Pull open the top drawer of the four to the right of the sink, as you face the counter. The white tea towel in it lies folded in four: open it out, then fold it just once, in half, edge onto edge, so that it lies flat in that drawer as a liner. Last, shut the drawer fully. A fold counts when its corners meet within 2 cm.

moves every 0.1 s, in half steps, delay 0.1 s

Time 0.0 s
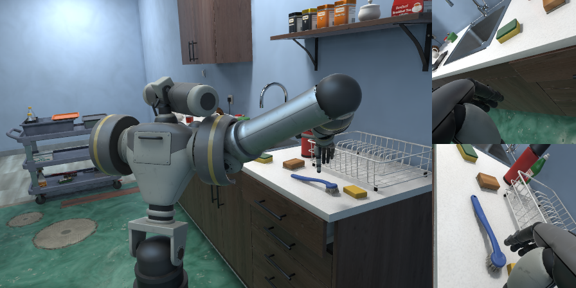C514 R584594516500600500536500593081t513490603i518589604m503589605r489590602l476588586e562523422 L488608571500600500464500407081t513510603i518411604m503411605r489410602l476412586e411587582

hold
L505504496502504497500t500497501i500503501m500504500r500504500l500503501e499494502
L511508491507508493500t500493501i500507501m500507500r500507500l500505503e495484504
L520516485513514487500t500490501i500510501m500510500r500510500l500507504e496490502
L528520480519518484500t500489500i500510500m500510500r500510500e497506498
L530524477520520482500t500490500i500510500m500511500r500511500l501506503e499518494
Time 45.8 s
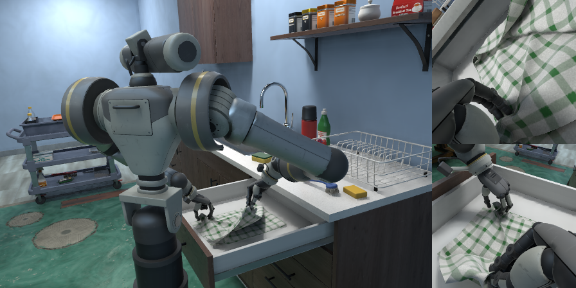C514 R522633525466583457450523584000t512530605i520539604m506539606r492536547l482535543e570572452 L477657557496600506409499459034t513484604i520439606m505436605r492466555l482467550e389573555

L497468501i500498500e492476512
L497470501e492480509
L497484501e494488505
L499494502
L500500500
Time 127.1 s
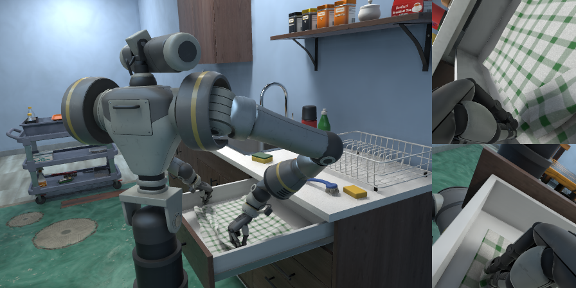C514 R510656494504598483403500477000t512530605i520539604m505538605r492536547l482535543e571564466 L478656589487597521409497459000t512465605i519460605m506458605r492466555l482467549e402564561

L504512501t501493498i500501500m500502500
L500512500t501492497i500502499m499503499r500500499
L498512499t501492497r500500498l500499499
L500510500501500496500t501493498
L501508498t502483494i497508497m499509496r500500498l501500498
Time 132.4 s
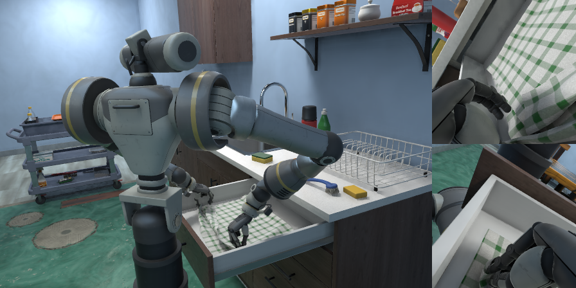C514 R510656494504598483403500477000t512530605i520539604m505538605r492536547l482535543e571564466 L476657587502597524408511462039t512486605i520434605m505434605r492466556l482468550e393569558

L500500500499498502500m500505500
L498500499t500495500i500505500m500505500
L498500499498500503500t500495500i500505500m500505500
L498500499499500504500t500495500m500505500
L500498500499500504500t500495500i500505500m500505500
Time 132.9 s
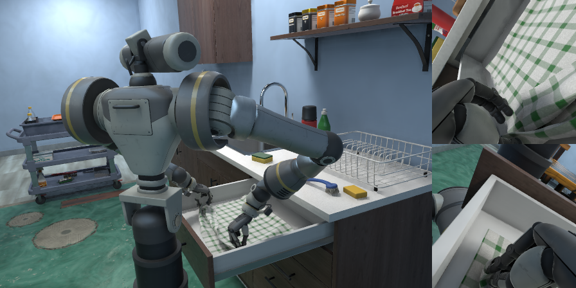C514 R510656494504598483403500477000t512530605i520539604m505538605r492536547l482535543e571564466 L476657587499598522408508461023t512478605i520442605m505443605r492466556l482468550e394568558

L497500498498498503500t500495499i500504500m500505500
L497500501498498503500t500494500i500505500m500505500
L497502501499500504500t500495500i499505500m500505500
L500500500499500504500t500496500i499505500m500505500
L498500499497498505500t500494500i500505500m500506500
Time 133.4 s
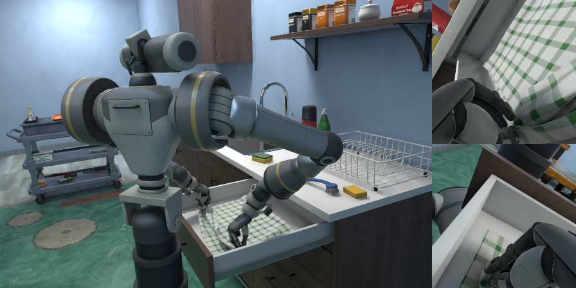C514 R510656494504598483403500477000t512530605i520539604m505538605r492536547l482535543e571564466 L475657587495598521408504460008t513471605i520449605m505451606r492466556l482468550e395566559

L498500499497498505500i500505500m500506500
L498500499t500494500i500505500m500506500
L498500499499500502500t500493500i500505500m500506500
Lt500491499i500506499m500507499
Lt500495498i500507498
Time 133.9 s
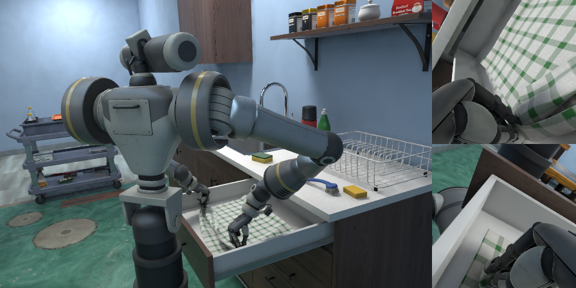C514 R510656494504598483403500477000t512530605i520539604m505538605r492536547l482535543e571564466 L474657586492598519409501459000t513468606i521454606m506456608r492466556l482468550e396565560

Lt500487496i498505498m499507496
Lt500481494i497507498m498509495r500500498l500499498
Lt501474492i497509497m498511494l500500498
Li497510496m498512493r500500497l501500498
Ll501500498
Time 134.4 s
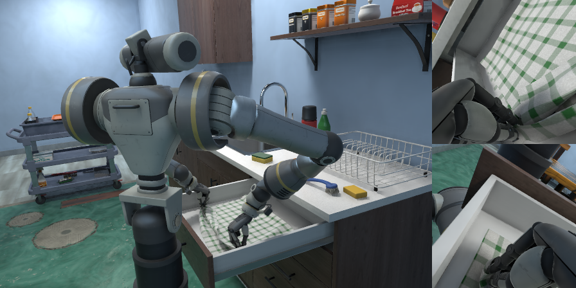C514 R510656494504598483403500477000t512530605i520539604m505538605r492536547l482535543e571564466 L474657586492598519409501459000t513468606i521456606m507457608r492466554l482467549e396565560

Li496511496r500500498
L503502502499498504500t502476492r500500498l500500498
L508504503497498508500r500500498l500500498
L511506505496498509500r500500498l500500498
L511506505496498509500r500500498l500500498
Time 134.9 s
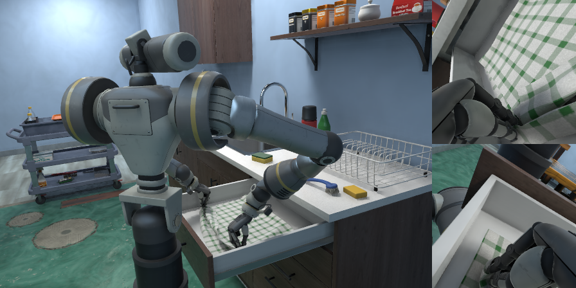C514 R510656494504598483403500477000t512530605i520539604m505538605r492536547l482535543e571564466 L475658587488598518409497458000t512467606i520455606m503457607r492466551l483467546e401563561

L509506504497498508500r500500498l500499498
L508508503
L508508503500500500500r499499499
L503508502502500497500l500499499
L502506501r500499499
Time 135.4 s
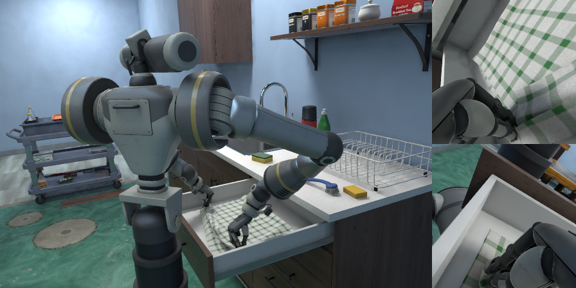C514 R510656494504598483403500477000t512530605i520539604m505538605r492536547l482535543e571564466 L478660588484597516410493458000t512467606i520455606m503457607r492466548l482466543e405564561

Lr500499499
Lr500499499
hold
L499502502498502499500r500499499
L497504501499502497500
L497504501500502493500
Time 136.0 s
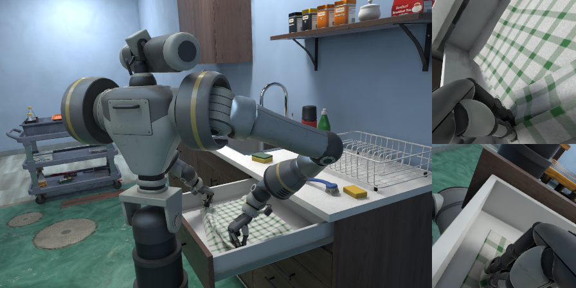C514 R510656494504598483403500477000t512530605i520539604m505538605r492536547l482535543e571564466 L478660588486598517409494458000t512467606i520456606m503457607r492464547l482465543e404564561

L496506499499502487500
L496508499500502486500
L493508500501502488500
L494508501500502490500
hold
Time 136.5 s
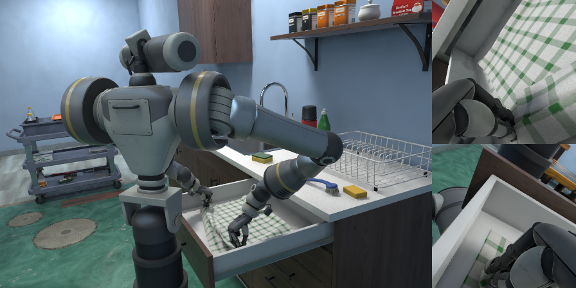C514 R510656494504598483403500477000t512530605i520539604m505538605r492536547l482535543e571564466 L478660588497599517408504460000t512467606i520456606m503457607r492464547l482465543e398568559

L496508499499500497500
hold
hold
L496508499t503476492i497510496
L494508498501500498500t502484495i498505497m502506495r500501501l500500501
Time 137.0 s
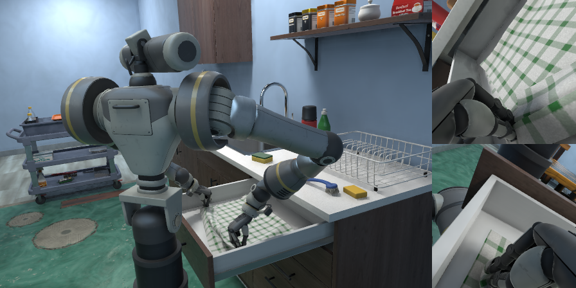C514 R510656494504598483403500477000t512530605i520539604m505538605r492536547l482535543e571564467 L477660587499599517409506460000t512467606i520456606m503457607r492464547l482465543e397569558

L491510499t501502500i500495500m502495498r500501503l501501504
L489510498t501510498i500488499m502487498r500502507l501502505
L491506499501500498500t501512498i500486499m500487499r500501505l500501506
L492504497t501514498i500489498
L493504495t501511499i500495500r500500502l500500502
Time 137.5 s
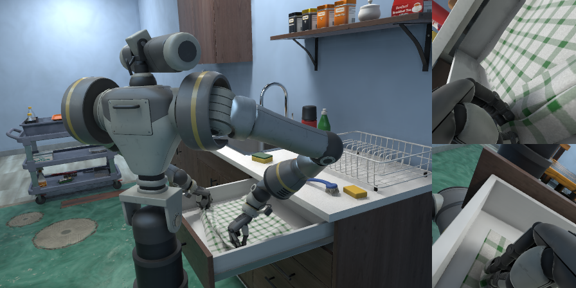C514 R510656494504598483403500477000t512530605i520539604m505538605r492536547l482535543e571564466 L476661587501598518409508460020t512476604i520444605m505443605r492466553l482467549e395570557

L495504497501502498500t501509499m500499500
L494502498m500501500r500500502
L494502498t501503501i500501500
L497502498501500498500t501494501i500504499m500504499r499500500
Lt501487499i500507498m500506498r500500497l500500498
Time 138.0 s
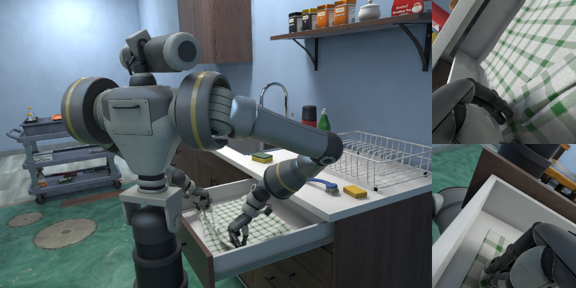C514 R510656494504598483403500477000t512530605i520539604m505538605r492536547l482535543e571564466 L475661586502598518408509461025t513481603i520444605m505443605r492466555l482467550e393571556

L498504499t501485498i499507498m500506498
Lt500502502i500496501m500497501r500500501l500500501
Lt499509502r500500502
Lt499512503
Lt500510502m500498500r500500501
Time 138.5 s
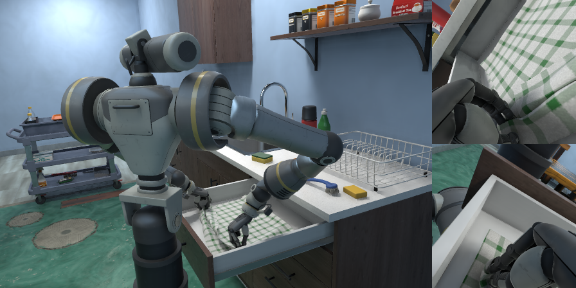C514 R510656494504598483403500477000t512530605i520539604m505538605r492536547l482535543e571564466 L475661586502598519408509461020t512475604i520443606m505443605r492466555l482467550e392571556

Lt500509502
Lt501508501
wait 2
L497504498501500496500
L497502498502502489500t502509500i500496499m500496500
L497502498505502486500t502510500i500496500
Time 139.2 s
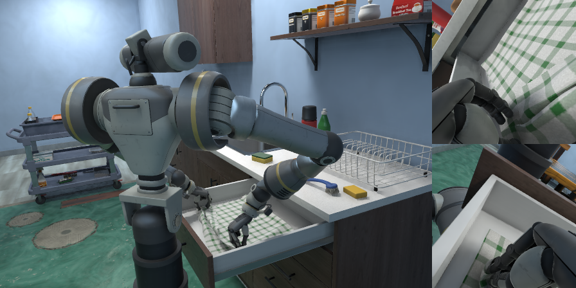C514 R510656494504598483403500477000t512530605i520539604m505538605r492536547l482535543e571564466 L475661586503598519409511461025t511480605i520443606m505442605r492466555l482467550e392572556

L494502498506502487500t503509500
L491502496506502492500
L488504497
L486506495500500500500t502504501
L486506495
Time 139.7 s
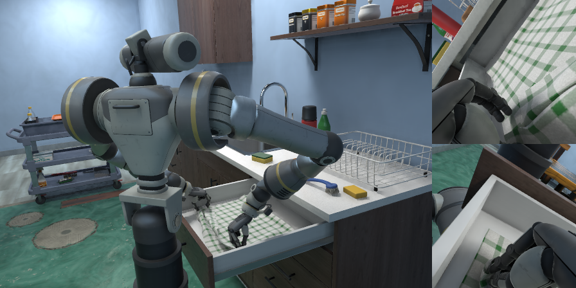C514 R510656494504598483403500477000t512530605i520539604m505538605r492536547l482535543e571564466 L473660586512597523409520463034t513485604i520438606m505439605r492466555l482467550e385577551

L487506494499500502500t501504501
L486506495498498503500e495492504
L486506495t501505500e497492505
L486506495498500503500e493496503
L486506495498500503500t500505500e494496501
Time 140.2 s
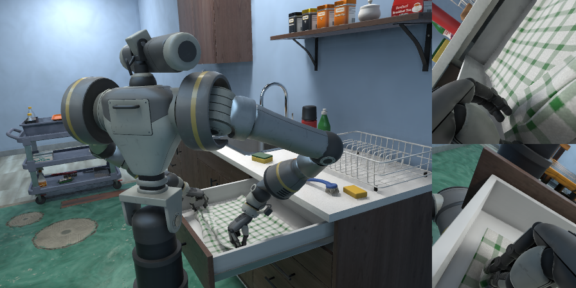C514 R510656494504598483403500477000t512530605i520539604m505538605r492536547l482535543e571564466 L471660584510597521409518463032t513483604i520438606m505439605r492466555l482467550e384575552

L486506495499498504500t500505501
L486506495498498506500
L486506495497500505500
L486506495497500505500
L486506495498498506500
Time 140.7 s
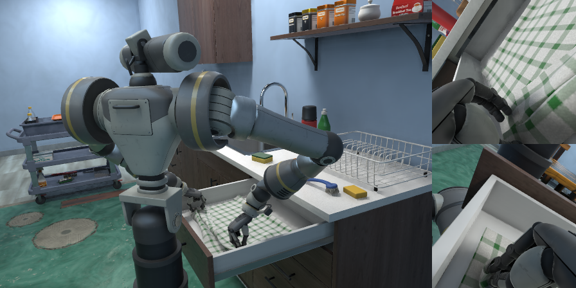C514 R510656494504598483403500477000t512530605i520539604m505538605r492536547l482535543e571564466 L467661583506598519408513462032t513483605i520438606m505439605r492466555l482467550e383572554

hold
Lt500504500
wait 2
L497506501499496502500t500499500i500504499m500503500
L496506502499492504500i500502500m500501500
L496504502502488508500t501494499i500504499m500503499r500500499l500500499
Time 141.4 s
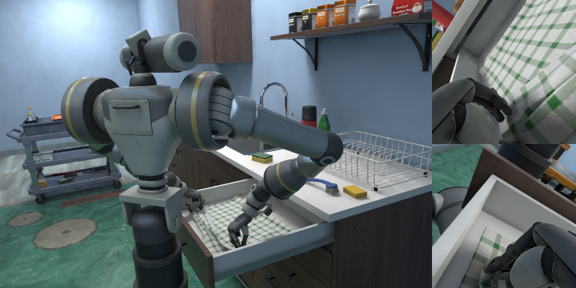C514 R510656494504598483403500477000t512530605i520539604m505538605r492536547l482535543e571564466 L466661583502598519409510459029t513482604i520441605m505440605r492466555l482467550e384571554

L496504502500484510500t500499500i500501500m500502500r500500501l501500500
L499504502502484508500t500499500i500501500m500501500r500500501
L499502502500486507500t500494499i500503499m500503499r500500499l500500499
L497502501499492504500t500500501i501500500m500500501r500500499l499500500
Lt500498500i500501500m500502500l500500499
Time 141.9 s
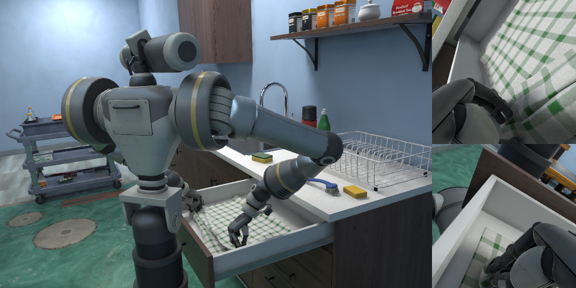C514 R510656494504598483403500477000t512530605i520539604m505538605r492536547l482535543e571564466 L465661583492598518415503448021t513477603i520444604m505443604r492466555l482467550e386572554

Lt500503501i500498501m500499501r500500501l500500501
hold
Lt500504501m500499500
hold
Lt500504501
hold
Lt500504501
hold
Lt500506500i500498500m500497500
L502502501t500510500i500494500m500494500
Lt500514499i500491500m500491500
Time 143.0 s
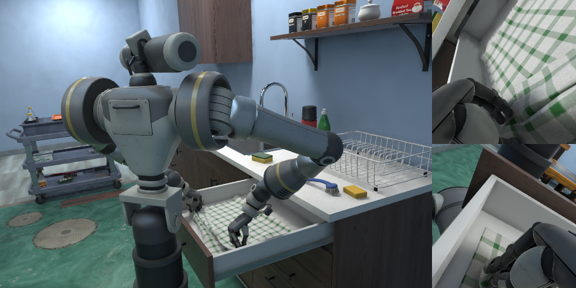C514 R510656494504598483403500477000t512530605i520539604m505538605r492536547l482535543e571564466 L465661583492598519415503448028t512481605i520441605m505441605r492466556l482467550e386572555

L502502501500502500500t501517499i500490500m500490500
L502502501t501514499
L503502502
L503500502t500501500i500500499m500501500
L503500502500502500500t500491501i500503500m500504500r500500499l500500499
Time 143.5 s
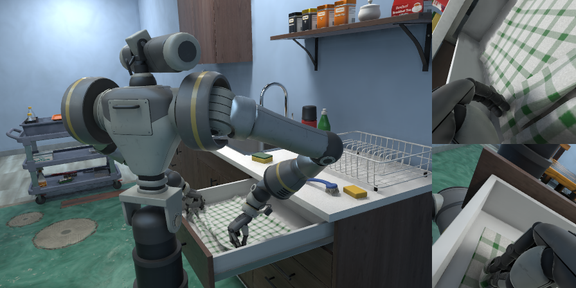C514 R510656494504598483403500477000t512530605i520539604m505538605r492536547l482535543e571564466 L466662583492598519414503448057t513500604i520431605m505430605r492466556l482467550e387572555

L503500502t500484501i500506500m500506499r500500497l501500498
L504500501500502500500t501481500i500508500m500507499
Lt501488499r500500497l501500498
L503500502500502500500i500505500m500505500l501500498
L503500502i500504499m500505500r500500498l500500498
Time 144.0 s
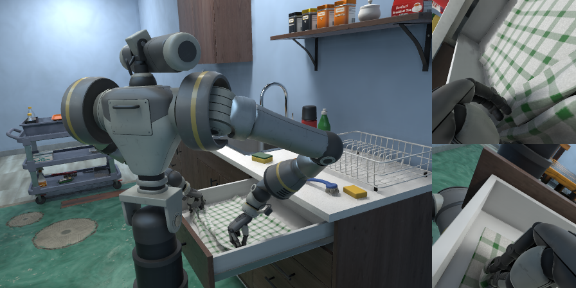C514 R510656494504598483403500477000t512530605i520539604m505538605r492536547l482535543e571564466 L467662584492598519414503450030t513481604i520439605m505438604r492466552l483467548e387572555

Li500503500r500500498l500500498
L502502501500502500500t499501500i500502500r500499498
L503500502r500499500l500499500
L503500502
L503500502500502500500t500501501m500501501r500500502l500500501
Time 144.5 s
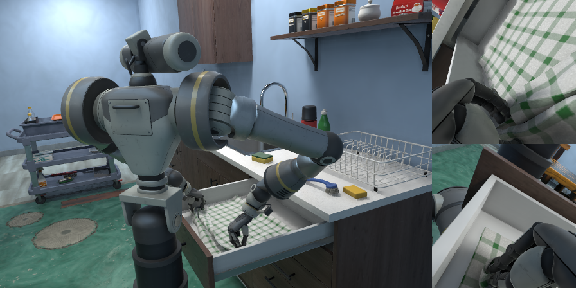C514 R510656494504598483403500477000t512530605i520539604m505538605r492536547l482535543e571564466 L468662584493598519413503451026t513481604i520443605m505442604r492466550l482466546e388571555

Lm500500501l500500502
Lr500500502
Li500501500m500501500
Lr500500502l500501501
hold
Lt500499500m500501500
hold
Lt500500499m500499500
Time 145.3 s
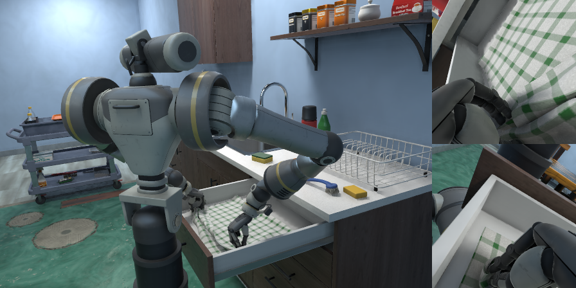C514 R510656494504598483403500477000t512530605i520539604m505538605r492536547l482535543e571564466 L468661584493598519412503452025t513482605i520444605m505444605r492466554l482467549e389571556

Lt500504500i500494501m500494500l500500501
L500500500500502500500t500510500i500487501m500487500r500500501
L498500499500504500500t500512500i500485500m500485500
Li500487499
Li500494500
Li500498500
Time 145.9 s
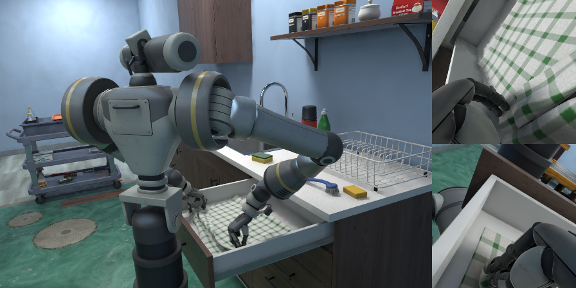C514 R510656494504598483403500477000t512530605i520539604m505538605r492536547l482535543e571564466 L468662584493598519412503453053t513493604i520428605m505428605r492466555l482467550e388571556

hold
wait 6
L500502500499500502500
hold
L500500500499500502500
hold
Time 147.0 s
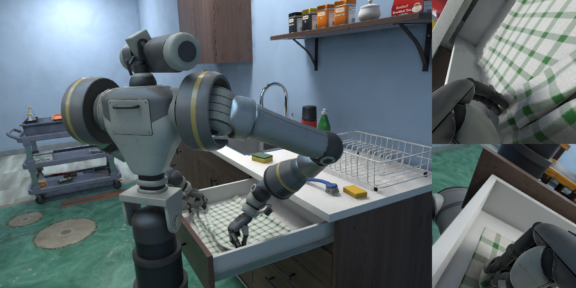C514 R510656494504598483403500477000t512530605i520539604m505538605r492536547l482535543e571564466 L468662584492598519412502453055t513495604i520427605m505427605r492466555l482467550e389570556

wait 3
Lt500503500i500498500m500497500
L498502499500502500500t500506500i500493500m500494500
L498502499500504500500t500509500i501488500m500491500
L498500499500506500500t500510500i501485498m500490500
L498500499t500510499i501486496m500489500
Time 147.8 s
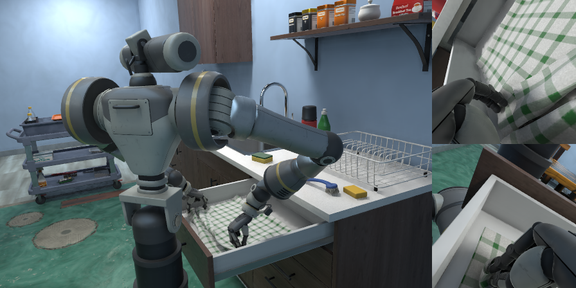C514 R510656494504598483403500477000t512530605i520539604m505538605r492536547l482535543e571564466 L467662584493598518411502455071t513502604i520417606m505419605r492466555l482467550e389570556

Li500492497
Li499499500
Li499503502
hold
hold
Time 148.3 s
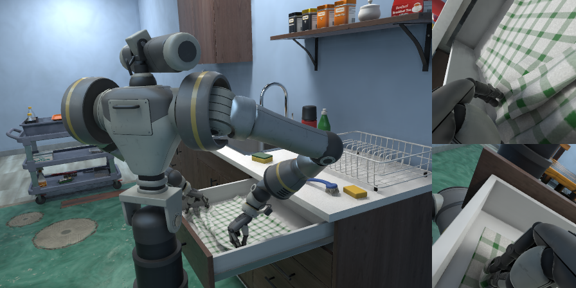C514 R510656494504598483403500477000t512530605i520539604m505538605r492536547l482535543e571564466 L467662584493598518410502456081t512510603i520409604m505410605r492466555l482467550e388570556

hold
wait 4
L500494500
L500488500
L500486500
L500488500
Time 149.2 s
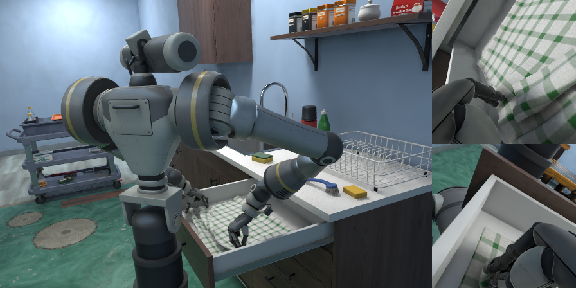C514 R510656494504598483403500477000t512530605i520539604m505538605r492536547l482535543e571564466 L467660584493598519410502456081t512510603i520411604m505410605r492466555l482467550e388569557

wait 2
L500500500
hold
L500498500t500494501i500502501m500502500
L501492498502500501500t500491501i500505501m500505500
L501484498502502501500t500489501i500508501m500508500e500486507
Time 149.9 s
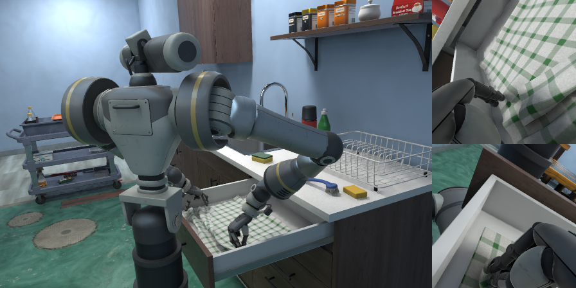C514 R510656494504598483403500477000t512530605i520539604m505538605r492536547l482535543e571564466 L467658584493598519410501456081t513507604i520413605m505411605r492466555l482467550e387568557

L501480498t500489500i500509500m500510500e499482509
L500480500502502501500t500489500i500510500m500511500
L501482498t500489500i500510500m500511500
L501480498i500510500m500511500
L501480498502502501500t500497500i500505500m500507500
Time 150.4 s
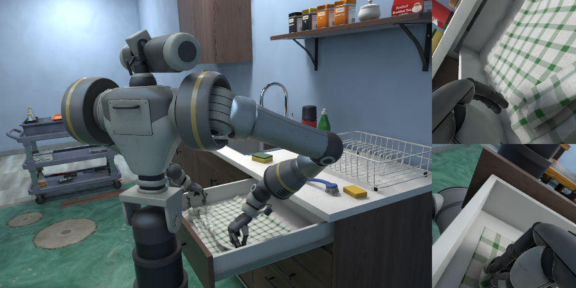C514 R510656494504598483403500477000t512530605i520539604m505538605r492536547l482535543e571564466 L468653583492598520409501458049t513489605i520428606m505428605r492466555l482467550e386564559

L501482498t500489499m500503500
L503482499t500501500i500501500m500501500
L503482499499502502500t500499500i500504500m500503500
L500490500t501490498i500507499m500507498r500500499
Lt500501500i500501500m500501500r500500501
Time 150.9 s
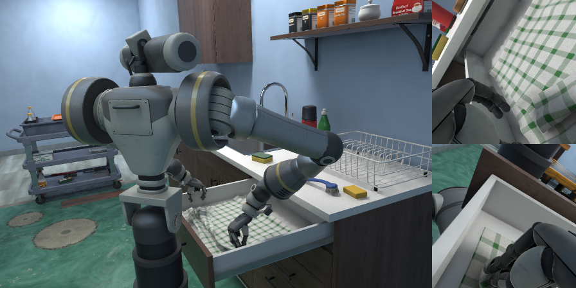C514 R510656494504598483403500477000t512530605i520539604m505538605r492536547l482535543e571564466 L468648583491597521409500459038t513485604i519434606m505434605r492466555l482467550e386561560

Lt500503500i501500500m500500501
Lm500499501
hold
hold
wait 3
L521494488497500498500t500503500i499497500m500497500
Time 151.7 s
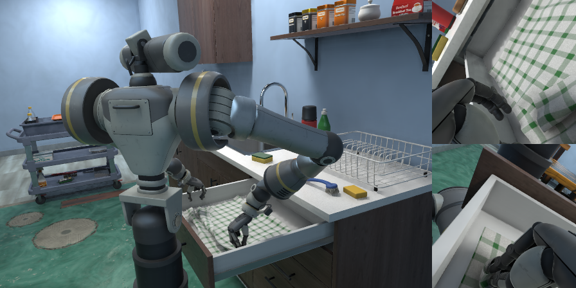C514 R510656494504598483403500477000t512530605i520539604m505538605r492536547l482535543e571564466 L468648583491597521409500459037t513485604i520436605m505436605r492466556l482467550e386561560

L544490475493500495500t500507500i499493500m500493500
L561490464489500495500t500508500i500492500m500492500e542500509
L565492458488500497500e550502508
L568500454491500496500e552514502
L567512452491500496500i500499500
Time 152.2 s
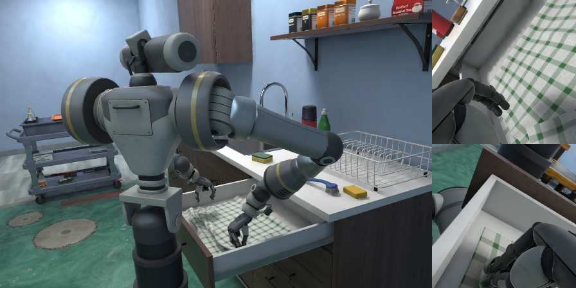C514 R510656494504598483403500477000t512530605i520539604m505538605r492536547l482535543e571564466 L482646574495599513409501459053t513493604i520428605m505428605r492466556l482467550e397562561

L564520449492500497500
L564522449492500497500
L561524450492500497500
L560524451495500497500e556528482
L548528462497500498500
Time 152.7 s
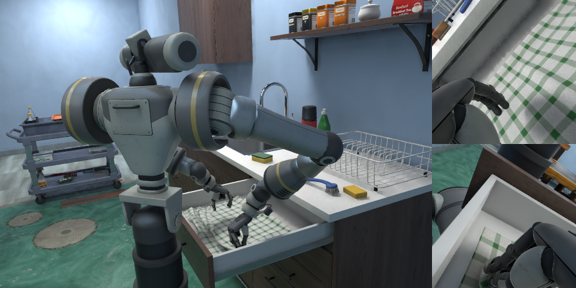C514 R510656494504598483403500477000t512530605i520539604m505538605r492536547l482535543e571564466 L499652560498600505409500459054t513494604i520427605m505427605r492466556l482467550e412571557

L531532473
L515530486498500499500
L505524496
L502522501
L500520500
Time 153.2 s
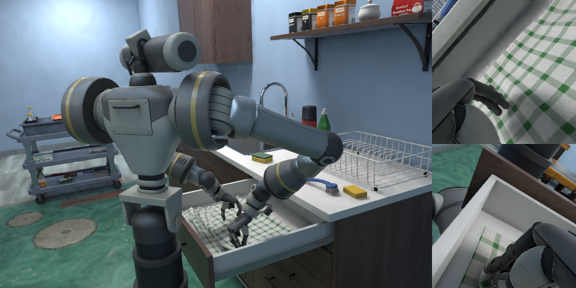C514 R510656494504598483403500477000t512530605i520539604m505538605r492536547l482535543e571564466 L505660555498600503409500459054t513494604i520427605m505427605r492466556l482467550e417577553

L500510500
hold
hold
R504500501 L508502503
R506500502 L517500507500502500500
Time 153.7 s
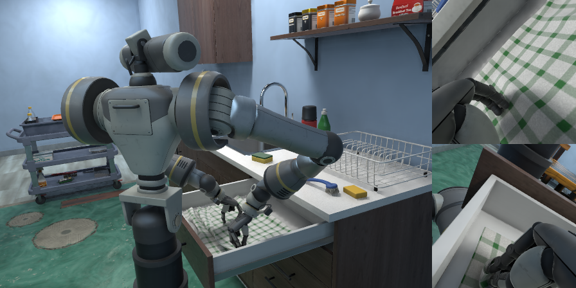C514 R510656494504598483403500477000t512530605i520539604m505538605r492536547l482535543e571564466 L506662555499600503409500459054t513494604i520427605m505427605r492466556l482467550e418577553

R508500503 L522500508500504500500
R508500503 L522500508500504500500
R508500503 L522500508500504500500
R507500505 L522500508500504500500
R507500505 L521500505500504500500
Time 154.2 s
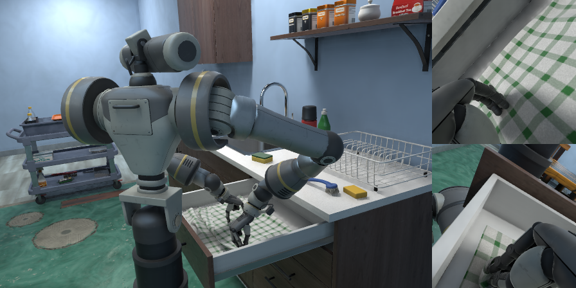C514 R512656495504598483403500477000t512530605i520539604m505538605r492536547l482535543e572563466 L512662557499600503407500462054t513494604i520427605m505428605r492466556l482467550e424576552

R505500503 L518500505
hold
L503500502
hold
hold
